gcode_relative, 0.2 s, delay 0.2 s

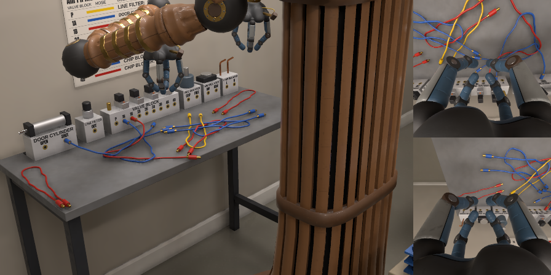R 570 -368 274, 11 1 -99, 70 71 8, 33, tips 0 -26 178, 26 0 179, 0 26 179, -26 0 179. L 604 43 198, 1 0 -100, -67 74 0, 33, tips 0 26 179, 26 0 179, 0 -26 179, -26 0 178. Base. Camera -836 1109 766, 69 -60 -40, -67 -74 -4

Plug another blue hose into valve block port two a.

T1 G91 G1 X0.0 Y0.0 Z0.0 A0.0 B0.0 C0.0 S33.3
T2 G91 G1 X21.0 Y-3.9 Z-18.2 A-0.3 B-1.4 C-9.7 S32.7
